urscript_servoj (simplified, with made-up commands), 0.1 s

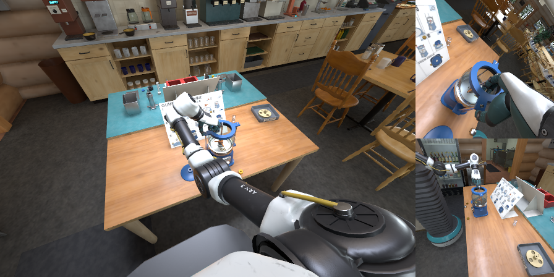R joints 44 -7 56 -41 -105 88, 562 -271 275, -6 3 -100, -5 -100 -2, 44, tips 15 16 124, 24 76 125, 7 75 125, -10 43 56, -22 42 51. Torso joints 459. Base. Head -25 48. Camera 65 -35 839, 61 -28 -74, -42 -91 0
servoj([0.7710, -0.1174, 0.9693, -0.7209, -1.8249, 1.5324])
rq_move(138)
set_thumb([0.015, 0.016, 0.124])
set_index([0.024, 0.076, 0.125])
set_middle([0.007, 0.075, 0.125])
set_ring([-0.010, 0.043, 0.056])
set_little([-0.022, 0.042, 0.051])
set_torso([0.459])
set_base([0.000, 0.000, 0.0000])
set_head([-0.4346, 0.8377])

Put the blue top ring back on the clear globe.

servoj([0.7358, -0.1166, 1.0284, -0.7135, -1.8075, 1.5396])
rq_move(178)
set_thumb([0.016, 0.050, 0.114])
set_index([0.023, 0.062, 0.122])
set_middle([0.006, 0.059, 0.120])
set_ring([-0.010, 0.044, 0.056])
set_little([-0.021, 0.042, 0.051])
set_base([0.000, 0.000, -0.0002])
set_head([-0.4321, 0.8389])
